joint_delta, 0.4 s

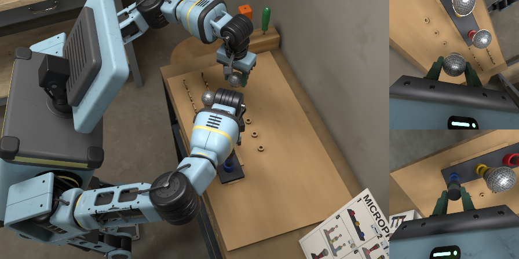R joints 136 15 -103 81 109 -86 58, 539 -51 168, 0 -1 -100, -9 100 -1, 30. L joints 135 22 -93 69 -76 100 -81, 593 146 236, 0 0 -100, -78 62 0, 50. Torso joints 405. Base. Camera 430 -739 1291, 1 56 -83, 99 -11 -6

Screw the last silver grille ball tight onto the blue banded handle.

R500500500501499501501519 L500500500500500500500490
